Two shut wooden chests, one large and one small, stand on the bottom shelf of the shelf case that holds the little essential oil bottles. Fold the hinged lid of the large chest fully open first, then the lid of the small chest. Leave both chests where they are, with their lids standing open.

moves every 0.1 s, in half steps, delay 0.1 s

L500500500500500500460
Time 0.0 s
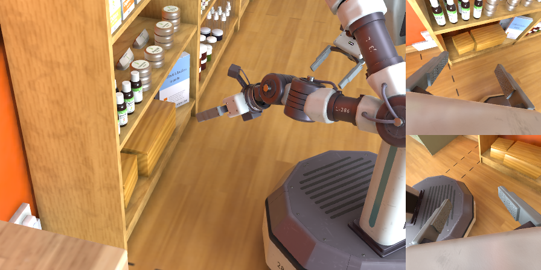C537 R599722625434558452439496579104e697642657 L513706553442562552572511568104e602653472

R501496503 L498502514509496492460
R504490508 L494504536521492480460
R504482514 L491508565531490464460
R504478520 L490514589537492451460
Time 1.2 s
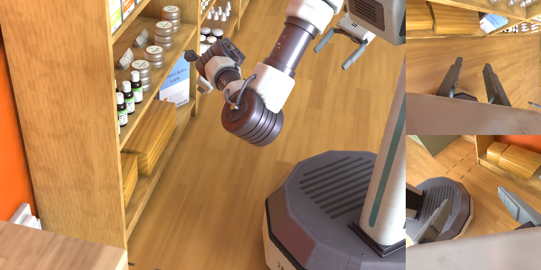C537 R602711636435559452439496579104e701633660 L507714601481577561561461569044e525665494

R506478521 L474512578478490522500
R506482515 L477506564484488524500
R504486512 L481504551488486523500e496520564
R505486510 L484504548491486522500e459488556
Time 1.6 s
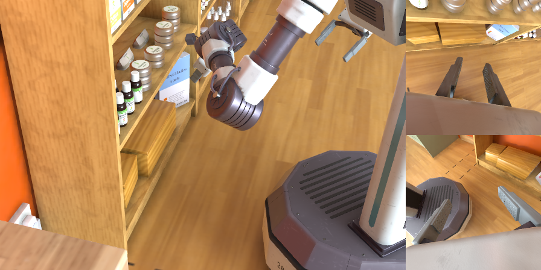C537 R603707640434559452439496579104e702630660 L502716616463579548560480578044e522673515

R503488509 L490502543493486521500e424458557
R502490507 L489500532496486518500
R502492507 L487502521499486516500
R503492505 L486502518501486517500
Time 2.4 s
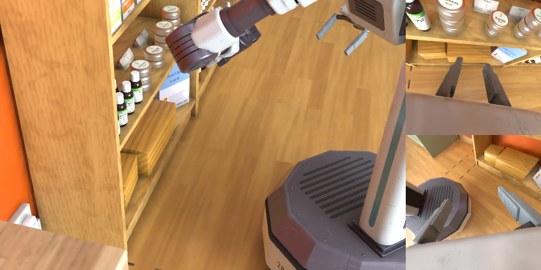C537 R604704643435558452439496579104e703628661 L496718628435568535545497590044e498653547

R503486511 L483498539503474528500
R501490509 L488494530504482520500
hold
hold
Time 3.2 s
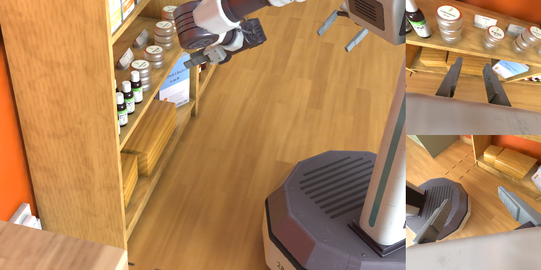C537 R605702645434558452439496579104e703627661 L493717634423557527533501594044e501651563

R501506498e497508501 L501506498e501510498
R501516498e497516501 L501516498e501520498
R500524500e497528501 L501526498e501530498
R498532499e497536501 L501534498e500536500
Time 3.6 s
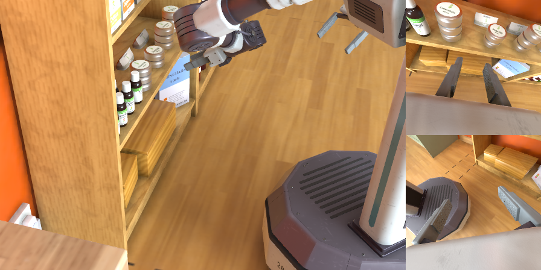C537 R605705645434558452439496579104e703630661 L493721634423557527533501594044e501654562

R499542497e497542501 L501540498e502542501
R501548498e496546501 L500548500e504546501
R501550498e496546501 L500550500e504546501
R500544500e497544501 L501544498e502544501
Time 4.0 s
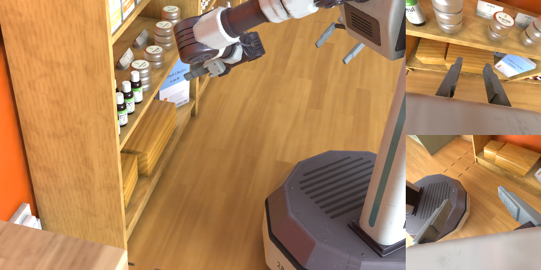C537 R605715645434558452439496579104e703639661 L493731634423557527533501594044e501663563

R500540500e497542501 L501538498e500542500
R500538500e499542502 L500538500e500542500
R501538498e499540502 L500538500e500542500
R501540498e499542502 L501540498e500544500
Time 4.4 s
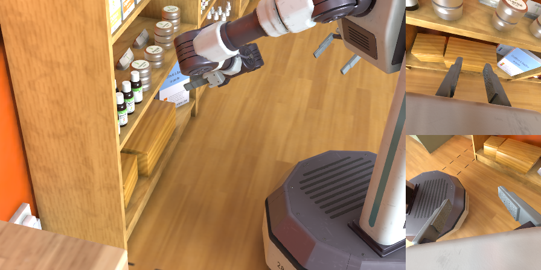C537 R605724645434558452439496579104e703647661 L493739634423557527534501594044e501672563

R500542500e497546501 L501542498e500546500
R500540500e498544499 L501542498e500544500
R501540498e497542501 L500540500e500542500
R501538498e497540501 L500538500e500542500
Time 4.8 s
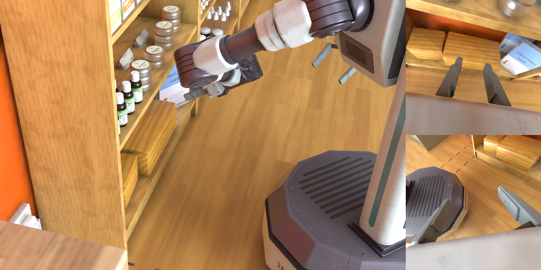C537 R605733645434558452439496579104e703656661 L494748634423557527533500594044e501680563

R500542500e497544501 L501542498e500544500
R500542500e497544501 L501542498e500544500
R499540497e497542501 L500540500e500542500
R499536497e500540500 L500536500e500542500
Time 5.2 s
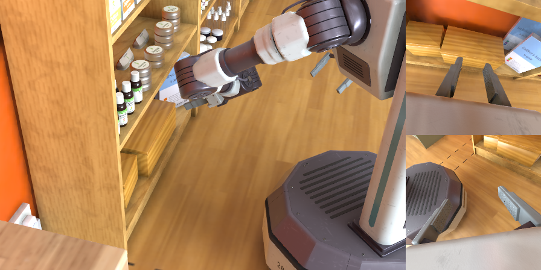C537 R605742645434558452439496579104e703665661 L493757634423557527533500594044e501689563

R501540498e498544499 L501540498e500544500
R502540501e500544500 L501540498e500544500
R500540500e497544501 L498542499e500544500
R500540500e497542501 L498542499e500544500
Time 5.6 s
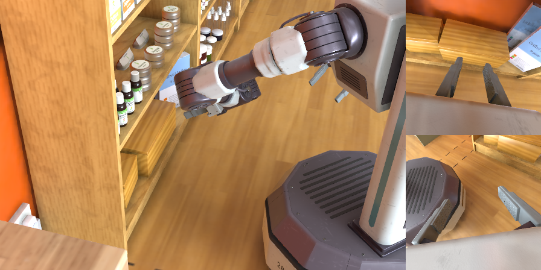C537 R605750645434558452439496579104e703674661 L493765634423557527533500594044e501698563

R501542498e497544501 L501542498e501544498
R500540500e497542501 L503540499e500542500
R500538500e497542501 L500538500e500542500
R498538499e497542501 L500538500e500542500
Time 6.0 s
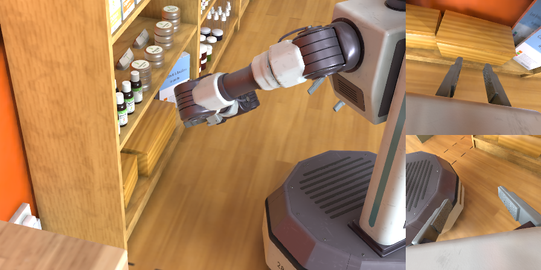C537 R605759645434558452439496579104e703682661 L494774634423557527534501594044e501707563

R501540498e497542501 L500538500e500542500
R501540498e500542500 L501540498e500542500
R500538500e500542500 L500538500e500542500
R500536500e500540500 L500536500e499542497
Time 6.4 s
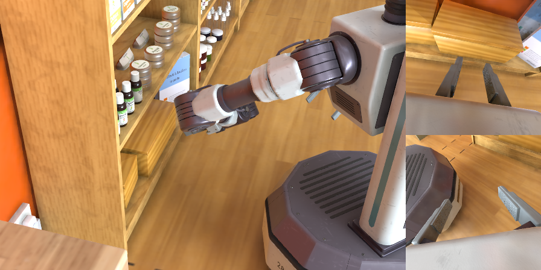C537 R605767645434558452439496579104e703691661 L494783634423557527534501594044e501715563

R500530500e502536501 L500530500e497540497
R501520498e502526501 L501520498e497530497
Re500514500 L500510500e498516499
R499502497 L500502500
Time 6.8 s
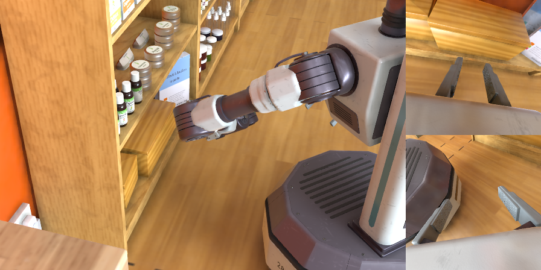C537 R605772645434558452439496579104e703696661 L493787634423557527533501594044e500721562

hold
hold
hold
L487516502499502504500
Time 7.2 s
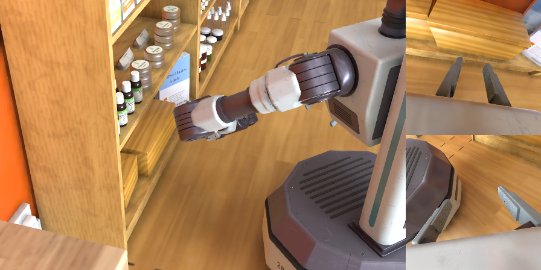C537 R605772645434558452439496579104e703697661 L493787634423557527533501594044e501721562

L470534507495504509500
L449552513489504515500
L437558517486504517500
L433544518489504513500
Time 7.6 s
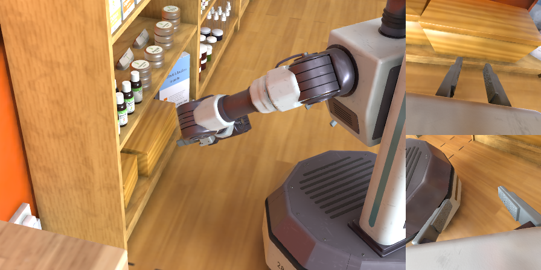C537 R605772645434558452439496579104e703697661 L484797637418552525535510593044e504723567

L440520516
L451502514
L463496509
L475490505
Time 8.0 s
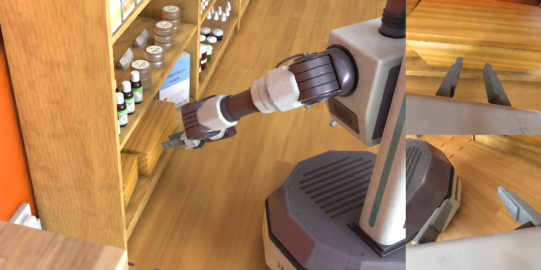C537 R605772645434558452439496579104e703697661 L474799640417550525536513592044e505724568

L484486503
L491482503
L491482501
L491482501
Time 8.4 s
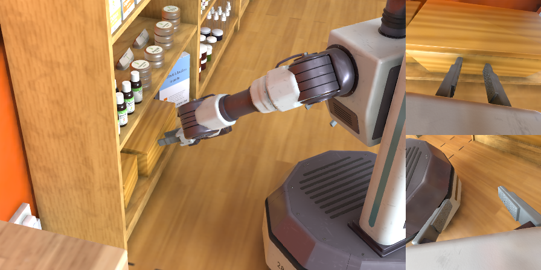C537 R605772645434558452439496579104e703697661 L471796640417550525536513592044e503722567

L491482501499498502500
L489478501499490502500
L487474502501482504500
L484470505502474507500
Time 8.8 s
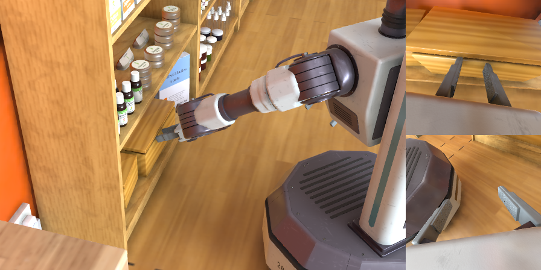C537 R605772645434558452439496579104e703697661 L469792640415549520529513595044e504722567

L484470505505468510500
L486472504510474509500
L491476503514484509500
R500498500 L491478501516490509500
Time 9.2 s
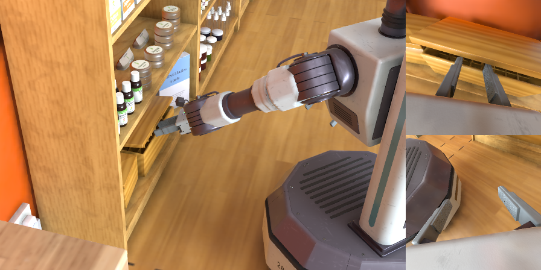C537 R605772645434558452439496579104e703697661 L466787642410543507512509599044e508723573

L491480501516490509500
L493486502
hold
L500498500502500501500
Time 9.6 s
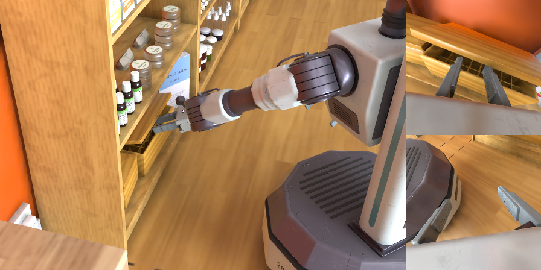C537 R605772645434558452439496579104e703697661 L465784642408539506507502600044e508722575

hold
hold
L491482503503500511500
L479464508505500523500
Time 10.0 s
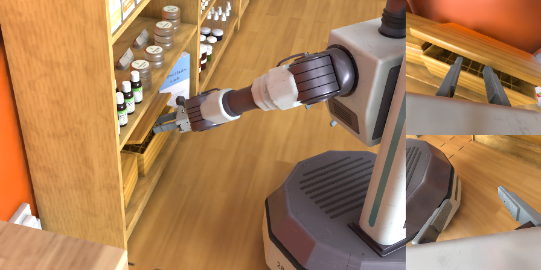C537 R605772645434558452439496579104e703697661 L465784642407537506507501600044e508721576

L472454510505500529500
L470456507503500528500
L466462508501500523500
L456468511501500517500
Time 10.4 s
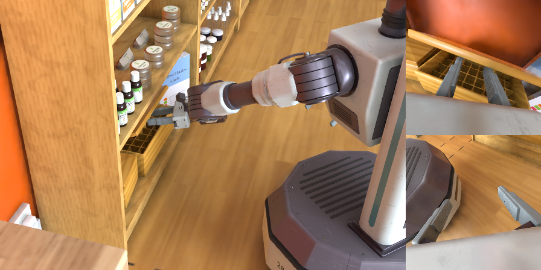C537 R605772645434558452439496579104e703697661 L458775644402518507507500600044e509717582

L444480515501508509500
L432490520501516503500
L422496521500520500500
L419498522500522500500e491500489
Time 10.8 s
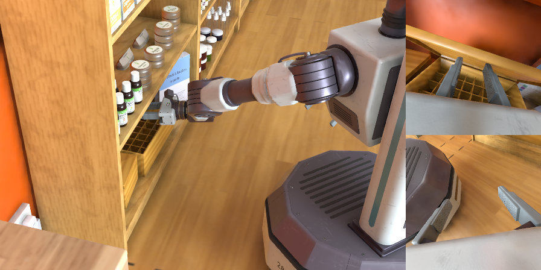C537 R605772645434558452439496579104e703697661 L445772648402513516516500599044e507715582

L422498521500524500500
L429500519500522500500
L442498517501520498500
L456500513501516498500
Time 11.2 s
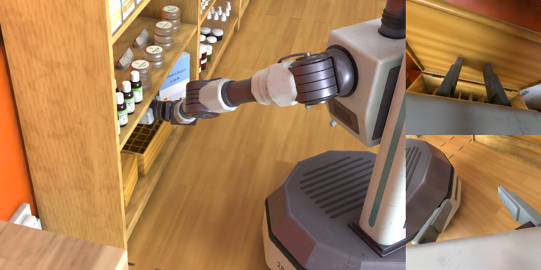C537 R605772645434558452439496579104e703697661 L430772653406513530530500595044e507716581

L470500507
L484500505
L491500501
L496500501
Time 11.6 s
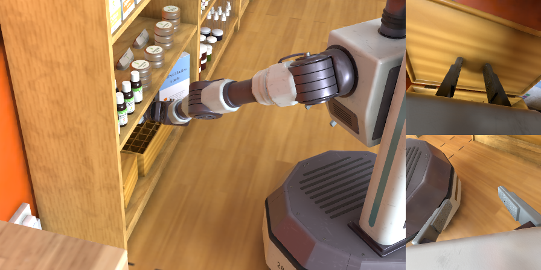C537 R605772645434558452439496579104e703697661 L425772654407513533534500594044e509717582

L498500499
hold
hold
L508498496498502499500
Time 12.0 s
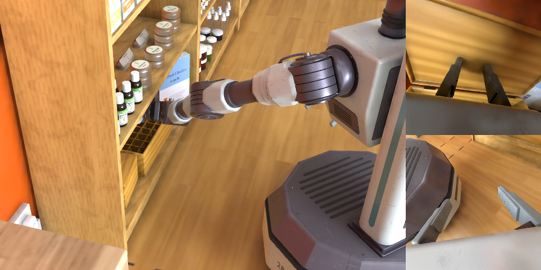C537 R605772645434558452439496579104e703697661 L425772654407513533534500594044e510718583

L520498492
L542496486
L562496478501500498500
L573500457
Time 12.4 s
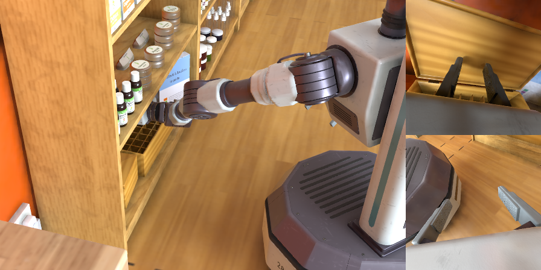C537 R605772645434558452439496579104e703697661 L433772652407514534534500594044e503713578

L575504432499496496500
L567508412498494493500
L557508403496492492500
L548510400498492493500
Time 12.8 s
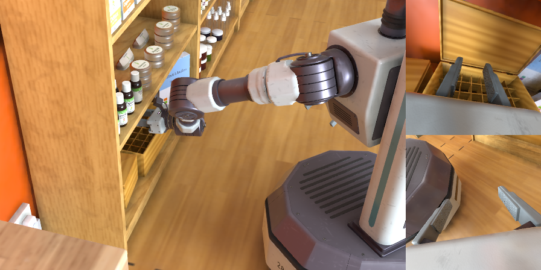C537 R605772645434558452439496579104e703697661 L447774635407519531531500595044e494707569

L544510397499492491500
L541514395497490489500
L541518395498490487500
L542528398499488483500
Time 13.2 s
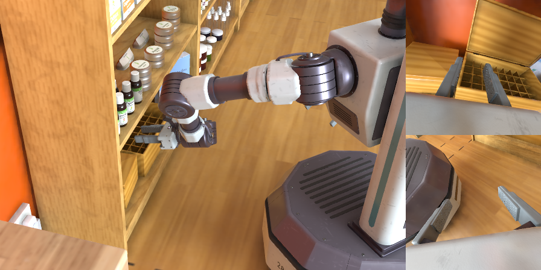C537 R605772645434558452439496579104e703697661 L456777614407528525526499597044e490701563

L540538404503486478500
L535552413504484474500
L526560426507486473500
L514564444506488475500
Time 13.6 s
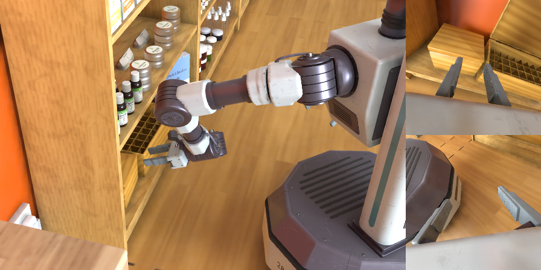C537 R605772645434558452439496579104e703697661 L463787596411543517516493599044e488704552

L503562459507490477500
L494552475507494485500
L492536485505496491500
L496520494
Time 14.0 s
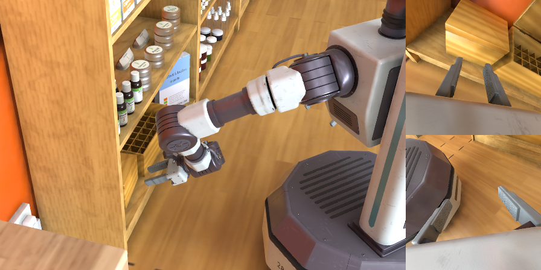C537 R605772645434558452439496579104e703697661 L463798590416553514509487599044e490713539

hold
hold
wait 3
L503496499
hold
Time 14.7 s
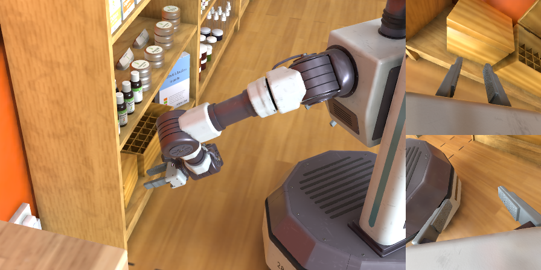C537 R605772645434558452439496579104e703697661 L463799590416553514509487599044e491713538

hold
hold
L477508505503496503500
L455516510504494508500
L453514510
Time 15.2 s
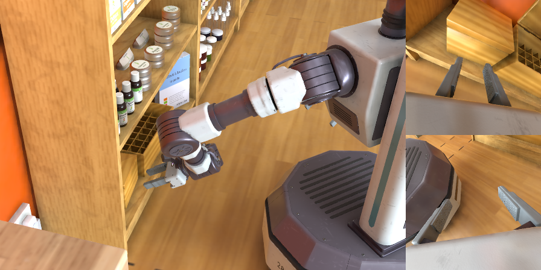C537 R605772645434558452439496579104e703697661 L459800590415552513507486599044e492715538

L463502509
L475490505
L487484502
L491482501
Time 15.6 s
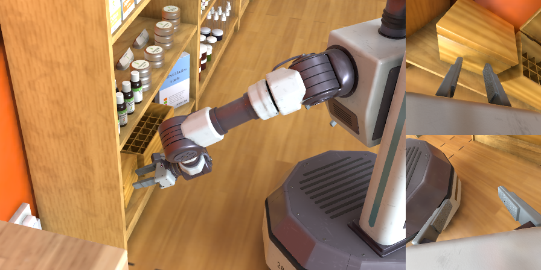C537 R605772645434558452439496579104e703697661 L452800592414550513506486599044e492716536

L491482501
L491482501
L491482501
L491480501501510503500
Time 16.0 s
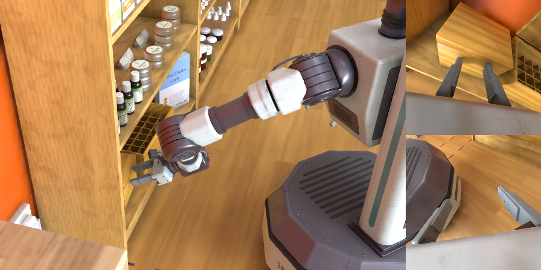C537 R605772645434558452439496579104e703697661 L451797592415550513507486599044e491714534

L489474503501520504500
L486470504500528506500
L484468503499530508500
L485470501496526511500
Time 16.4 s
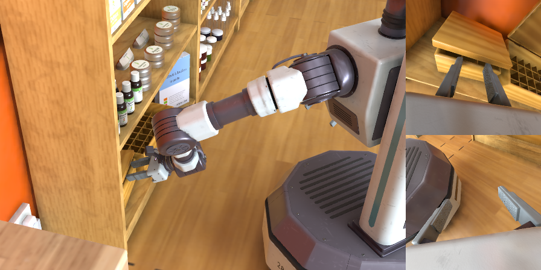C537 R605772645434558452439496579104e703697661 L448792593416548526522486597044e487706534

L487476500493516515500e499498502
L490480499491510516500e506512502
L492482499489508515500e506514500
L496488501492506510500
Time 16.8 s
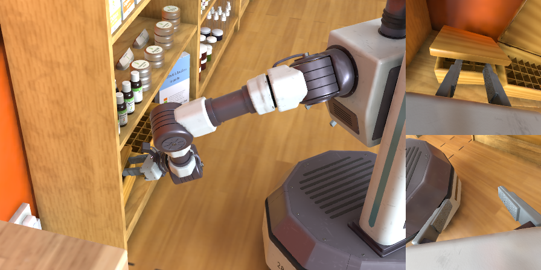C537 R605772645434558452439496579104e703697661 L446787593415541533534494594044e487706534

hold
hold
L483480501504504514500e507514504
L466462501508508528500e514528509
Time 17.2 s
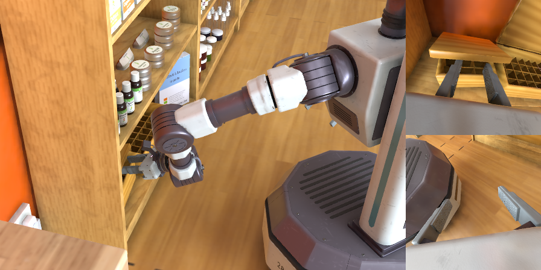C537 R605772645434558452439496579104e703697661 L445786593414539534536498593044e488708534

L461458504508506532500e518538510
L462460507510502528500e521540507
L462470507510502522500e515528499
L458480507506506515500e509514490
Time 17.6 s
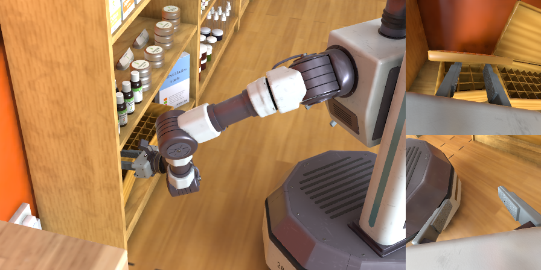C537 R605772645434558452439496579104e703697661 L437778594410519539540500592044e491714535

L453490510504514508500
L448494510501522503500
L450498511500526500500
L450498511501526498500
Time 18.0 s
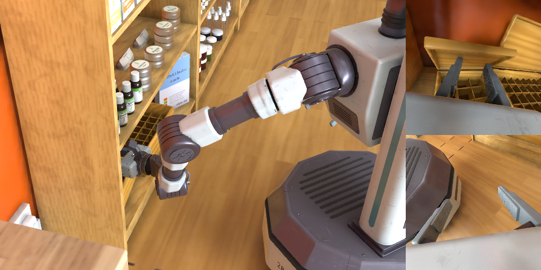C537 R605772645434558452439496579104e703697661 L427777597414513549550500587044e491713532

L455498508501524498500
L462498507498520499500
L469498505498512499500
L473498504
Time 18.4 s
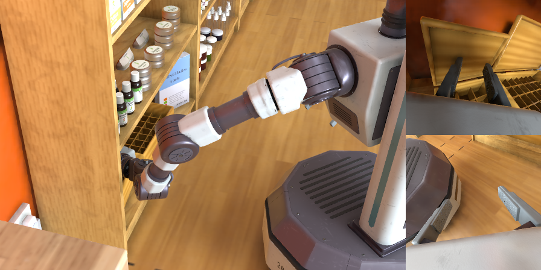C537 R605772645434559452439496579104e703697661 L418777598423513562563500578044e491713532

L484498503
L493498502
hold
hold
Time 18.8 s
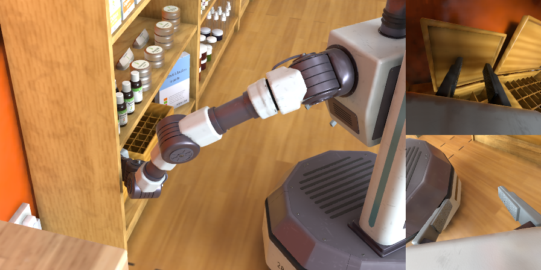C537 R605772645434559452439496579104e703697661 L415777599423514563563500577044e491713533

hold
L505498497
L516498497
L536498493
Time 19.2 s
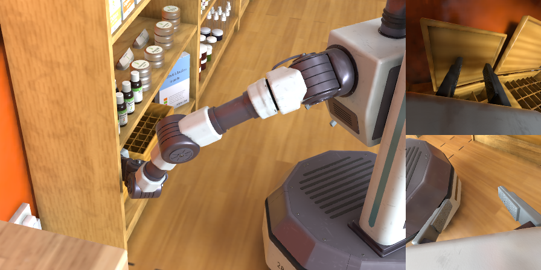C537 R605772645434558452439496579104e703697661 L416777599423514563563500577044e491713532

L561498488499500497500
L585498484
L599496480499500497540
L608500479497500497540
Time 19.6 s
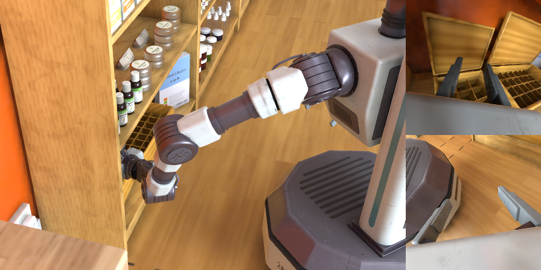C537 R605772645434558452439496579104e703697661 L432777596423516562563500578044e490710527

L608498479496500494540e509508461
L606500478491500489540e512508449
L604498479488502486540e512500445
L594498482483502480538e507488454
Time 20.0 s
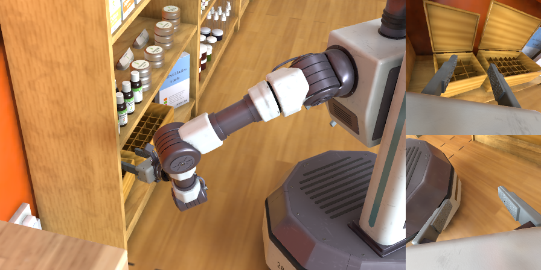C537 R605772645434558452439496579104e703697661 L454777591425526560563500578075e491710517

L583500485482502477500
L566498486482502477500
L552500490485500480500
L536500493490500486500
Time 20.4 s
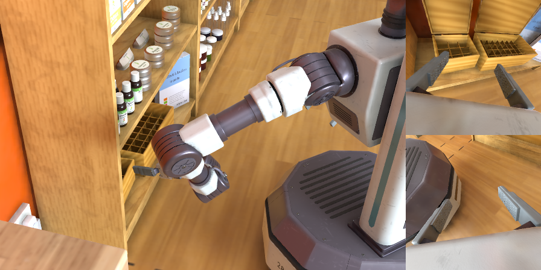C537 R605772645434558452439496579104e703697661 L468777588430545556563500578104e491705512

L525500495492502491500
hold
L504498499499500497500
hold
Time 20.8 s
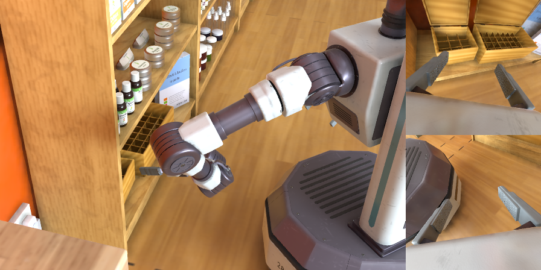C537 R605772645434558452439496579104e703697661 L471777587433550555563500577104e490704511

hold
hold
hold
hold
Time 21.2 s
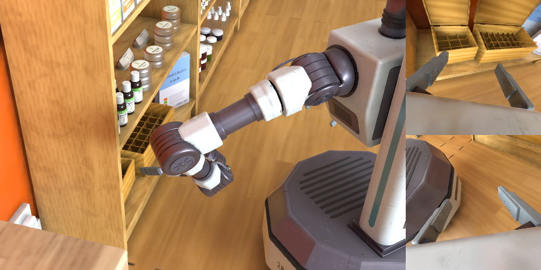C537 R605772645434558452439496579104e703697661 L471777587433550555563500578104e490703511

hold
hold
hold
hold
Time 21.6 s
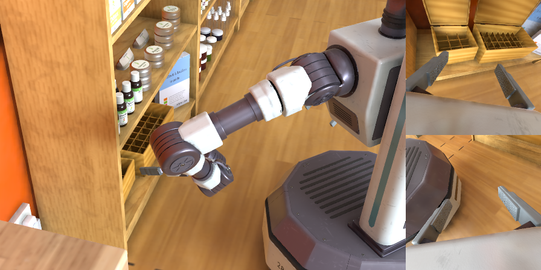C537 R605772645434558452439496579104e703697661 L471777587433550555563500578104e490703511

done
